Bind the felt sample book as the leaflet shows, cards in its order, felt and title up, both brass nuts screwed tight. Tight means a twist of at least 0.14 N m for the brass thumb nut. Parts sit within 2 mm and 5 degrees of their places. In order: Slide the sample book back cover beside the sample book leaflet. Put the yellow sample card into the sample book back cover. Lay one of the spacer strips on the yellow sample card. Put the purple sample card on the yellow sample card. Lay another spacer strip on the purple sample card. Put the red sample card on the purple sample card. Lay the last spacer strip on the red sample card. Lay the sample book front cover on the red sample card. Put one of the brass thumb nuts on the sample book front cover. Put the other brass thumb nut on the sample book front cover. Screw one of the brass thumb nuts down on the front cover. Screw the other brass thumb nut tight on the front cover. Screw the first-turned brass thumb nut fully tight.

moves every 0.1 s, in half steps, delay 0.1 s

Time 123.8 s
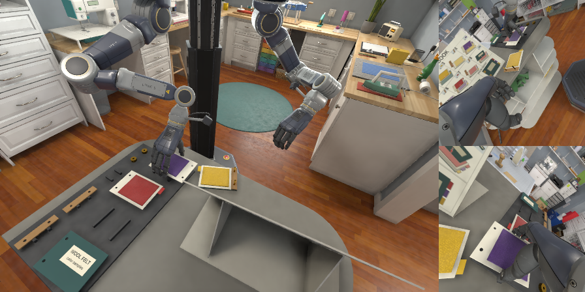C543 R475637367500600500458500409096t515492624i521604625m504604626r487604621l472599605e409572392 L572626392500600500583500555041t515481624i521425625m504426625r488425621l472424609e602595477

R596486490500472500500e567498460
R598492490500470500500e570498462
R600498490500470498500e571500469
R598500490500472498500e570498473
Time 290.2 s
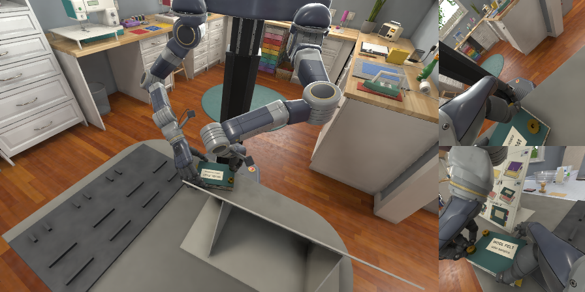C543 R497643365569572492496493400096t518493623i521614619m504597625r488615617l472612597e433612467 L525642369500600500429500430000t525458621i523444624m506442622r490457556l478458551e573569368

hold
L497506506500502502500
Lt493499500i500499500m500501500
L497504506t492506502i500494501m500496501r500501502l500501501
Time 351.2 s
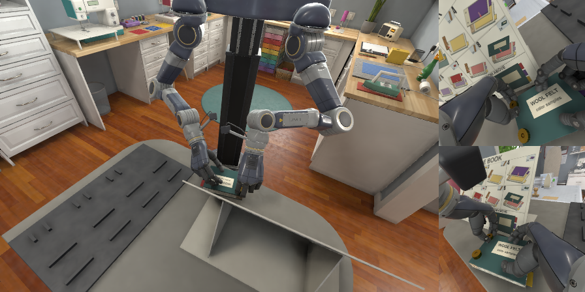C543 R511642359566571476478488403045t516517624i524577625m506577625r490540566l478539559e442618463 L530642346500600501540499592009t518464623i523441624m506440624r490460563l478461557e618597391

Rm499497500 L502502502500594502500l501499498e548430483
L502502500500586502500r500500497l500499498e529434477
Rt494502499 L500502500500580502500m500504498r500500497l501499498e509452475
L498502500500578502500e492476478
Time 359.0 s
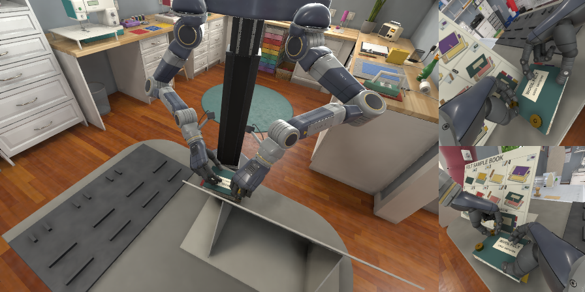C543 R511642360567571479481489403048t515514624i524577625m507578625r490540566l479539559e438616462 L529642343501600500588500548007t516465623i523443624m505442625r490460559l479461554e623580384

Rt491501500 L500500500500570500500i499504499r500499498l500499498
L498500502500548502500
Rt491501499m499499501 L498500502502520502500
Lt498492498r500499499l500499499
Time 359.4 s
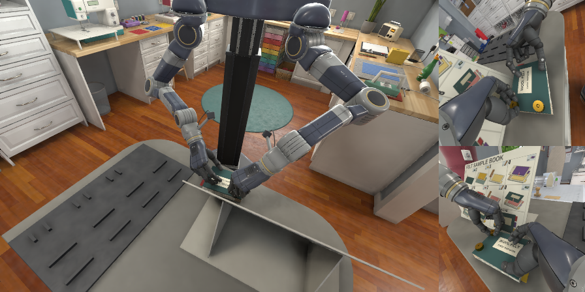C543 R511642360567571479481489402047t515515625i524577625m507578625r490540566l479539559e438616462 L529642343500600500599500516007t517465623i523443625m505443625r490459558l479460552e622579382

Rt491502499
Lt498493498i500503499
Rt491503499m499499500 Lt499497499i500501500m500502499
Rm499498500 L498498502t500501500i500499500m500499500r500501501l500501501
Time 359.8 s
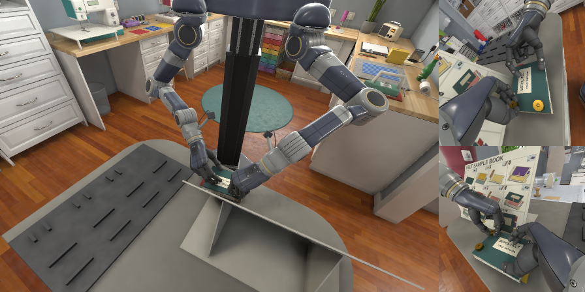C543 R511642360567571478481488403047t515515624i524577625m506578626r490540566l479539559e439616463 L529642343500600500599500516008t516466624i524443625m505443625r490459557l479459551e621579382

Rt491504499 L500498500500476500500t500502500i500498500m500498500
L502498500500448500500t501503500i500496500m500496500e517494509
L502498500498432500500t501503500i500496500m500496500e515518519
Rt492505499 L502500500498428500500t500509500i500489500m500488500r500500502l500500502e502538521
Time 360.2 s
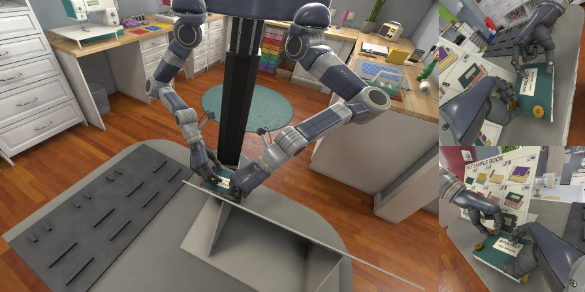C543 R511642360567571478481488403047t515515624i524577625m506578625r490540566l479539559e439616463 L529642343501600500589499546015t517469624i523439625m505439625r490460558l479460552e623580384

L500500500500424500500t499508500l501502503
Rt492505499m499497500 L500498498500418500500m501492500r500499505l500501505
Rt492506499 L500498498498410500500t499502500i500497500m501498500r500500504
L500500498498402500500r500501503l500500503e433558500
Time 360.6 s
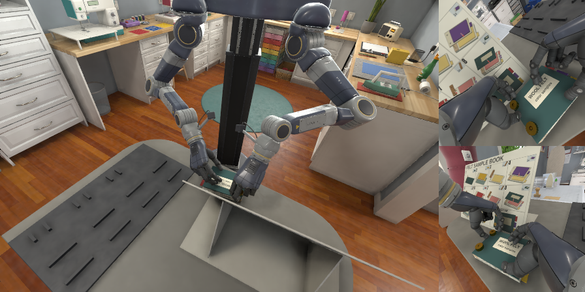C543 R511642360567571478481488403047t515515624i524577625m506578625r490540566l479539559e439616463 L529641343500600501555499584032t516477624i524430625m506429625r491459562l479461556e621588387

R502522498502500502500 L500500498500398500500r500500503l500500502e417546488
Rt493507499 L502502498500396498500t499501500e406534482
Rm499496500 L502502502500422498500l500500501e423520486
L502502502498464498500
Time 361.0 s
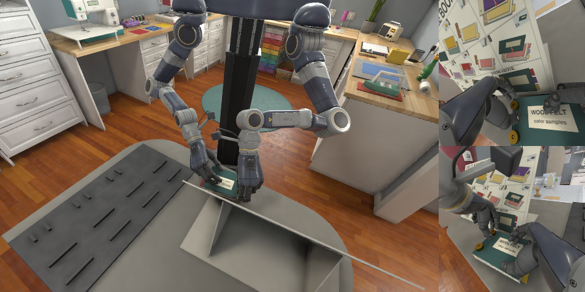C543 R511642360567571478481488403046t515516624i524577625m506577625r490540566l479539559e439616463 L529641343499600500484500599033t515477624i524429625m506429625r491460565l479461559e604598385

hold
hold
Rt493505500 Li500499500r500500501
Rt493504500 L504502499t500492500i500507500m500509500
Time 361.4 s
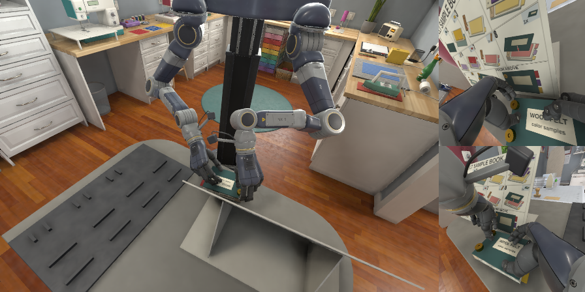C543 R511642360567571478481487403043t515518624i524577625m506577625r490540566l479539559e439616463 L529641343500600499476500597034t515478624i524429625m506429625r490459566l479461559e600599384

Rt493503500 L507502497t500489500i500510500m500511500
Lt500490500i500510500m500511500
Rt493501499 L502502498502506500500t500497500i500503500m500505500
Rt493500499 L502502498500542500500t500501500i500499500m500500499
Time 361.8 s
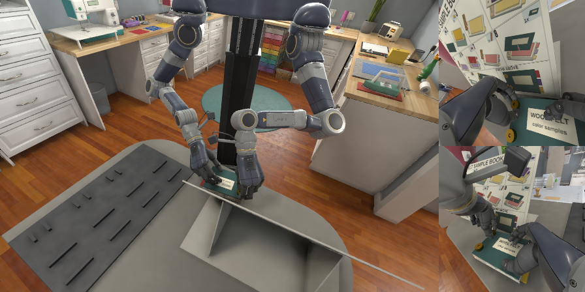C543 R511642360567571478481487403042t516520625i524577625m507577625r490540566l478539560e439616463 L530641343500600500478500597017t515471625i524438625m506440625r491460566l478461559e601599385

L500502500500580500500t501496499i500501500m500501499r499500499l501500499e577478514
Rt494497500m499498500 L502502500500598500500t501491497i499504499m500504498r499500497l501500497e589462513
Rt494496501 L502502502500602500500t500488497i499506499m500506499e582452509
Rm498499501 L500502502500598500500r500500497l501499497e567442500
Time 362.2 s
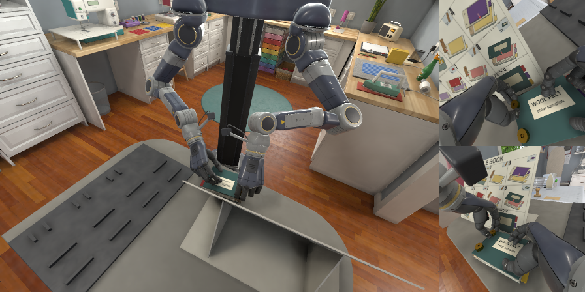C543 R511642360567570477481487403040t516521624i524577625m507576625r490540566l479539559e439616463 L530642343501600500542500591014t516468624i523438625m506441625r490460564l479461557e617592387

Rt494495501 L499502504502594502500r500500497l501499497e549432491
Rt494494500 L499502504502586502500m500504498
Rt494493500 L499502504500576502500m499505497r500500497l500499498
Rt494493500m499501501 L501502504500572500500r500499497l500500498
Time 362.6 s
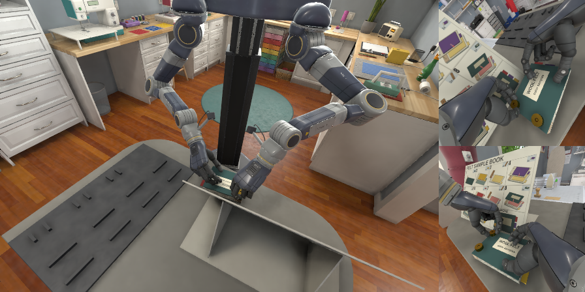C543 R511642360567571478481487403041t516520624i524577625m506575625r490540566l479539559e439616463 L529642342500600500588500548013t516468624i523438625m506440625r490460561l479460554e624579384

Rt494492500 L501502504500568500500
L499502506500548500500t500492498i499506498r500499497l500499498
Rt493491500m498502501
Rt493491500m498503501 L499502504502506500500t500491497m501506498r500499498
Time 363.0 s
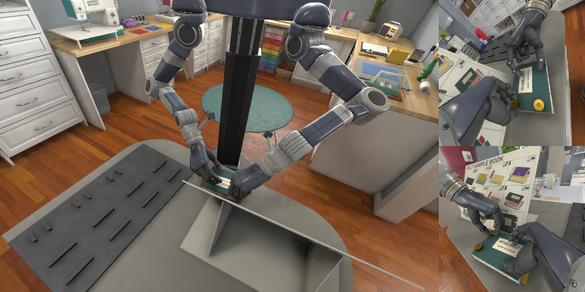C543 R511642360567571478481487403041t516519624i524577625m507575625r490540566l478539559e439616463 L529641342500600499599500516015t516469624i523439625m505439625r490459558l477459552e622579382

L499502504l500499499
Rt493490500 Lr500499499l500499499
Rm498504501 Lt501491498i500504499m500505499
Rt493489500 Lt500496499i500502499m500502499l501500500
Rm498505501 L501500504502498500500t500501500i500499500m500499500r500501501l500501501
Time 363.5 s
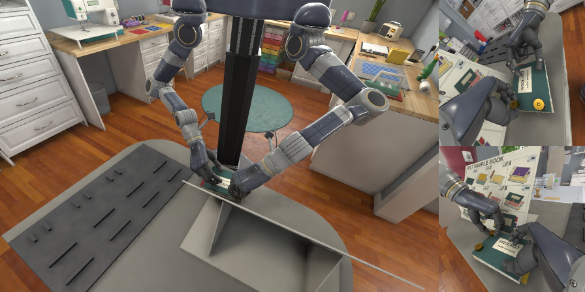C543 R511642360567570478481487403041t515519624i524577625m506575625r490540566l479539559e439616463 L529642343500600499599500515013t515468624i524440625m506440625r490457556l478458551e622579382

Rt493488500 L502500502502476500500t500502500i499498500m500498500
L500500502500448498500t500503500i499497500m500497500
Rt492487500m499505502 L500500502500432498500t500504500i500496500m500496500e512514514
Rm499505502 L500500500500428500500t500507500i500491500m500491500r500500502l501500501e502540521
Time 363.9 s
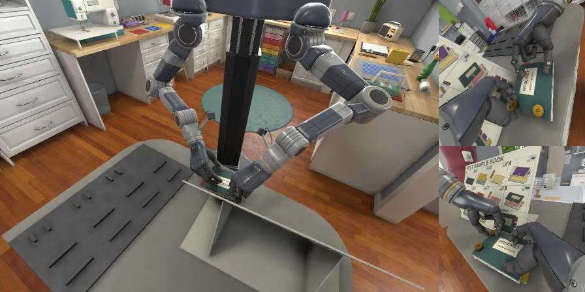C543 R511642360567570478481487403042t515519624i524577625m506576625r490540566l479539559e439616463 L529642343501600500589499545020t515472624i523436625m506436625r490458557l478459552e624579384

Rt492486500m499506502 L500500498500424502500i501491500m500490500r500502503l501500503
L500498498498416500500m500491500r500501506l501501503
Rt492486499 L500498498500408500500i500499500m500497500r500501504l501503504
Rt492485499 L500498498500402500500m500501500l501502503e434556496
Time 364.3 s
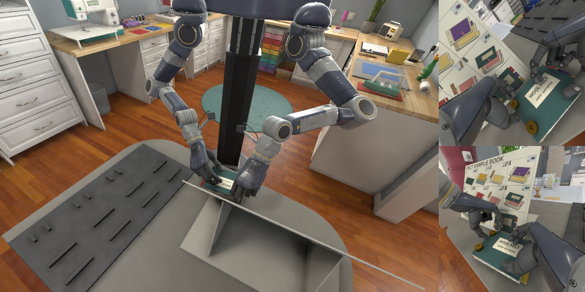C543 R511642360567571478481487403042t515519624i524577625m506576625r490540566l479539559e439616463 L530641343500600500554500584035t515477624i524427625m506426625r490460562l478460555e621588387

Rm499507502 L500500500500400500500r500500502l500501503e417544484
Rt492486500 L500500500498398498500m500502500r500500502l500500502e406534482
L502502502498424498500r500500502e423520488
Rt492488500m499507502 L502502502500464498500r500500502l500500501
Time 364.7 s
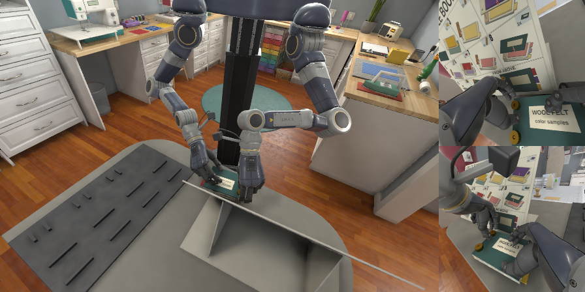C543 R511642360567570477480487403046t516516624i524577625m506577625r490540566l479539559e439616463 L530641343499600499480500598034t515477624i523429625m506428625r490460565l479462558e602599385

Ll500499501
hold
Rt492490500
L500500502
R499524504t492491500m498503501
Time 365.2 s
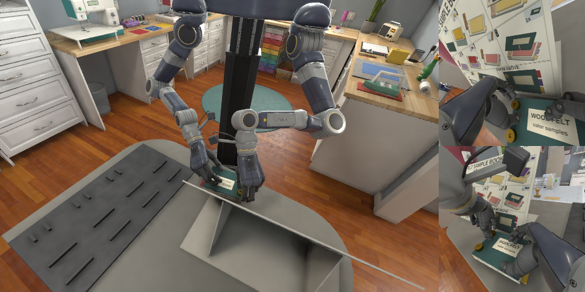C543 R511642360567570477480487403048t516515624i524577625m507579625r490540566l479539559e439616463 L530641343499600500476500597034t515477624i523429625m506429625r490460566l479461559e600599385

R499526504t491492500
Rm498502501
Rm498501501
Rt491492499m498500501
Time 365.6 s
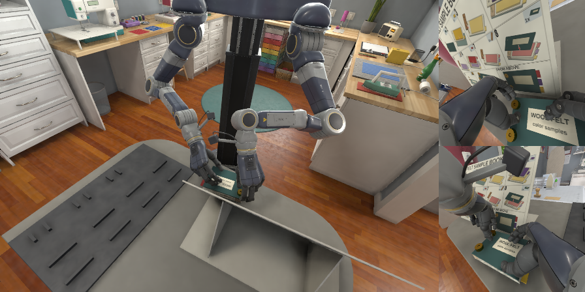C543 R511642360568570477481487403048t516516625i524577625m507580626r490540566l479539559e439616463 L530641343500600500476500597034t515477624i523429625m506429625r490460566l479461559e600599385

Rt491493499m498499501
Lt500496500i500504500m500504500
Rm498498501 L498500498t500489500i500511500m500511500
Rt491494500 L498502498m500511500
Rt491495500m498498501 L498502498t500496500i500504500m500501500
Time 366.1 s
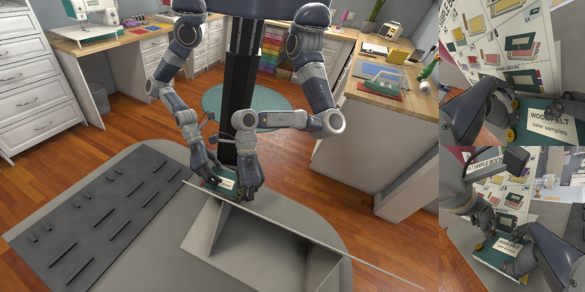C543 R511642360568570477481487403048t516515624i524577625m507579626r490540566l479539559e439616463 L530642343500600500476500597021t515471624i523436625m506436625r490460566l479461559e600599385

Rm498497500 L500502498500510500500t501498499i500498499m500498499r500500499
Rt490496500 L500502498500546500500t501494498i500500499m500500499r500500497l500500498
Rm498496500 L500502498500582500500t502490497i499502499m500504498l501500497e579476513
L502500498498598500500r500500497e590462511
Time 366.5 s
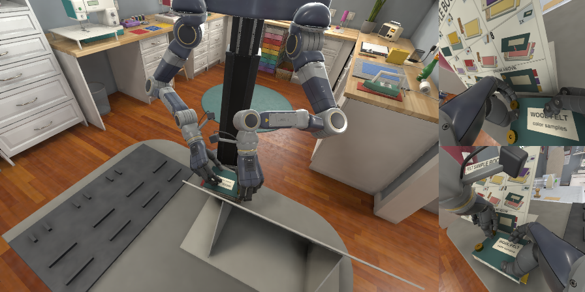C543 R511642360568570477481487403048t516515624i524577625m507580626r490540566l479539559e439616463 L529642343500600501490499600019t515471624i523437624m506436624r490460565l479461559e604599385

Rt490496499m498495500 L502500498498600500500t500489497i500503499m500504499r500500497l501499498e582450507
Rt490497499 L500500498500598502500r500500497l500500498e565440500
Rm498494499 L500502498500592502500t498491498i500503500r500500497l500500498
Rm498493499 L500500498500584502500r500500497l500500498
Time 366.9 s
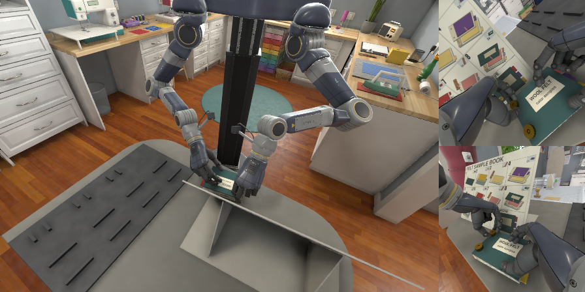C543 R511642360567570477481487403048t516515624i524577625m507580626r490540566l479539559e439616463 L529642343500600500566499575014t518468623i523439624m506439624r490460561l479460555e622585386

L500500498500576500500l500499498
Rt490498499m498492499 L500502498500570500500t497490497i499505499m500505499r500499498l500499498
L500502498500568502500l500499498
Rt490499499 L498500500500546502500r499499499
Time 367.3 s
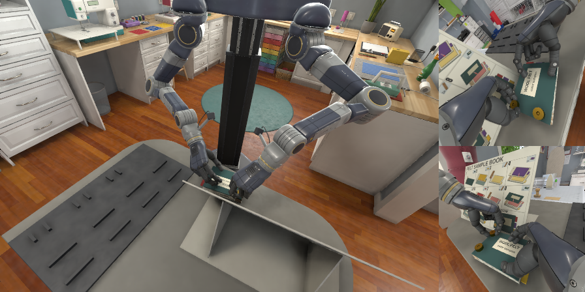C543 R511642360568570477481487403048t516515624i524577625m507579626r490540566l479539559e439616463 L529642343501600500596499529014t517468624i523439625m506439624r491460558l479459552e622578382

Rt490500500m498491499
Lr499499499l500499499
Rt490501500
Rm498490499 Lt498491498i500503499m500503499r500499499
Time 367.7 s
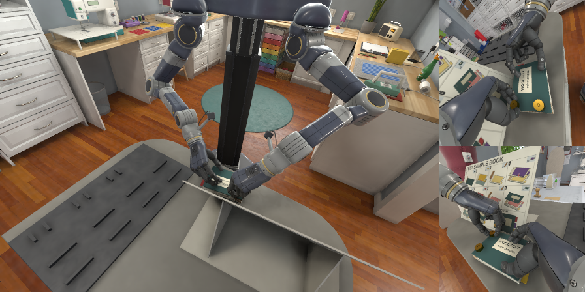C543 R511642360568570477481487403047t516515625i524577625m506578626r490540566l479539559e439616463 L529642343500600500599500516014t517469624i523439625m506439625r490458556l478458551e621579382

Rt490502499 Lt499497499i500501499m500501499r500500501
L500498498500498500500t500501500i500499500m500499500l500501501
Rm498491498 L500498498500474500500t500502500i500498500m500498500r500501501
L500500500500446500500t500503500i500497500m500497500e515496507
Rt490503499 L500500502500432500500t500504500i500496500m500496500e511518516
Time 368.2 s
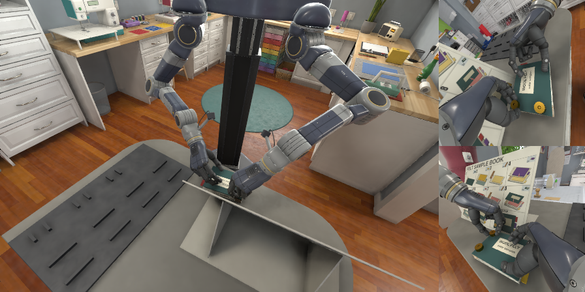C543 R511642360568570477481487403047t516515624i524577625m506577625r490540566l479539559e439616463 L529642342500600500594500535019t517471624i523437625m506437625r490459557l478459552e623578383

Rm498491499 L500500502500430500500t499507500i500492500m500492500r500500502l501501502e501536518
L498500500500424500500t499505500l501501504
Rt490504499 L500500498500416500500t499503500r500501506l500501503
L500500498500408500500m500498501l501502503
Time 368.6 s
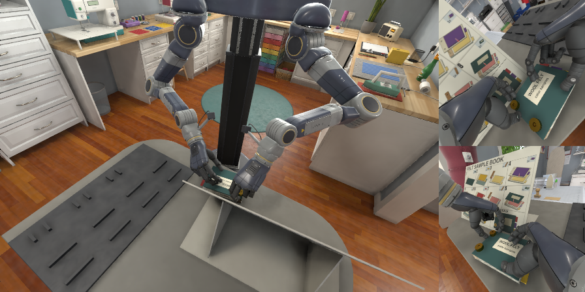C543 R511642360568570477481487403046t516515624i524577625m506577625r490540566l479539559e439616463 L529641342500600500560500580032t516477624i523429625m506430625r490460560l478460555e621588387

L500500498500400500500r500501503l501501503e431554497
L502500500500398500500t499500500r500500502e417542486
Rt490505499 L502500500500398498500i500500501r500500502l500500502e406532482
L502502502500428498500
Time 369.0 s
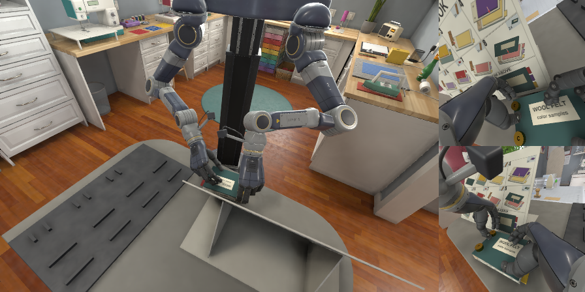C543 R511642360568570477481487403046t516515624i524577625m506577625r490540566l479539559e439616463 L530641342498600500490500599034t515477624i523429625m506429625r490460565l479461558e604598385

L500502502500468498500r500499501l500500501
hold
Rt490505499 L502500502500500498500
R500526502 Ll500500501
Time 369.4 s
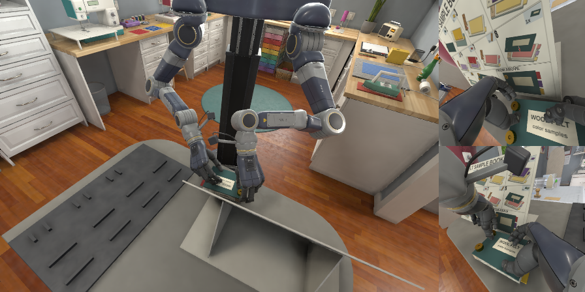C543 R511642360568570477481487403041t515519624i524577625m506573624r490540566l479539559e439616463 L530641342499600500476500597033t515477624i523429626m506429626r490460566l479461559e600599385

Rm498496500 Lt500494501i500508500m500507500
Rt491501499m498497500 L500504502t500489501i500513500m500512500
Rt491500499m498498500 Lt500489500i500507499m500511499
Rt491499500m498499501 Lt500494499i500502499
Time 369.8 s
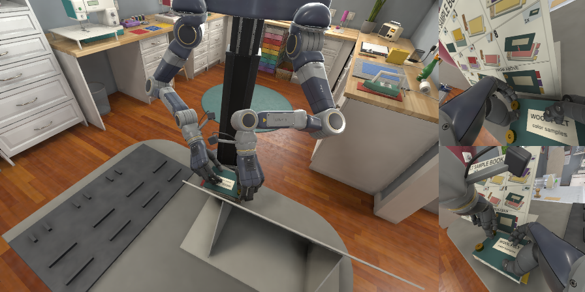C543 R511642360568570477481487403040t515520624i524577625m506573624r490540566l479539559e439616463 L530641343499600500476500597017t515471625i524438626m506439626r490460566l479461560e600599385

Rt491498500m498499501 L500504500500516500500t500495498i500504499m500501499
Rt491497500m498500501 L500504498500554500500t501489497i499507499m500503498r500500498l500499498e553488508
Rt491496500 L500504498500586500500t501484495i499509498m499506497r500500497l501500497e581472511
Rt491495500m498501502 L502504500500600500500l501499497e587460512
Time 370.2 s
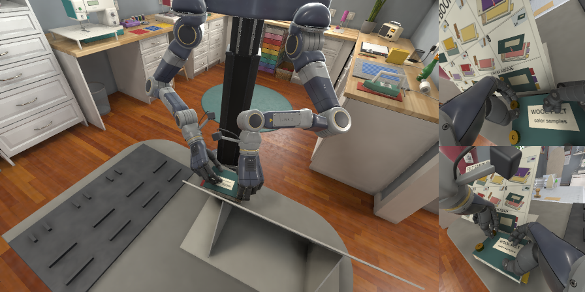C543 R511642360568570477481487403039t515521624i524577625m506574624r490540566l479539559e439616463 L529642343500600500511500599014t517469624i524440625m506440624r490459564l479461558e610596386

Rt491494500m498502502 L500504500500600500500t499484495i499508498m500506498r500500497l501499497e578450509
L500504502500598500500i499508497r500500497e562440497
Rt492493500m498503502 L500504502500592500500l500500498e543432488
Rt492492500m499504502 L502504502500582500500t499485495r500500497l500500498
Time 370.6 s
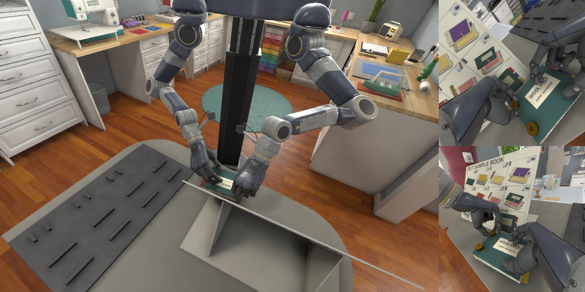C543 R511642360567570477481487403039t515521624i524577625m506573624r490540566l479539559e439616463 L529642343500600500568500573013t516468624i524441625m506440625r490459561l479460555e621587386

Rm499505502 L502504502502574500500
Rt492491499m499506502 L500504500502570500500r500499497l500499498
Rt492490499 L500502500500564502500
Rt492489500m498507503 L500502502500540502500
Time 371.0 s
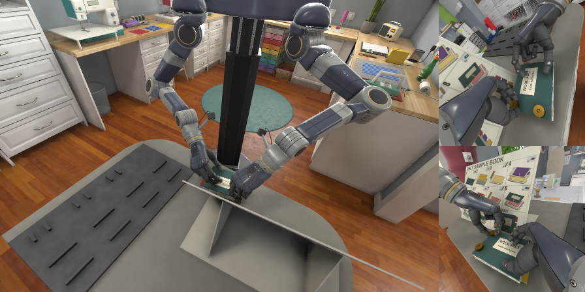C543 R511642360567570477481487403040t515520624i524577625m506573624r490540566l479539559e439616463 L529642343500600500598500522013t516468624i524440625m506440625r490459558l479459552e622578382

Rt492489500m498508503 Lr500499498l500499498
Rt492489500m498509503
Rt492488500m498510503 L500502502500502500500
hold
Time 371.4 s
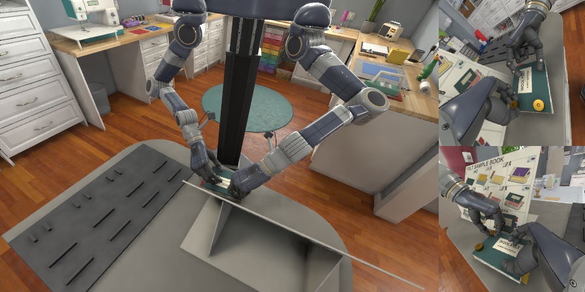C543 R511642360567570477481487403040t515520624i524577625m506573624r490540566l479539559e439616463 L529642343500600500599500515013t516468624i524441625m506440625r490458556l478458551e621579382

Rm498511503
Rt492487500m498512504 Lt499489497i498506498m500505498r500499500
Lt500496499i499502499m500502499
Rt492486500m498513504 L500500500500494500500t500501500i500499500m500499500r500501500
L500500500500470498500t500502500i501498500m500498500r500501500
L502500500502444498500t500504500i501496500m500496500e515496509
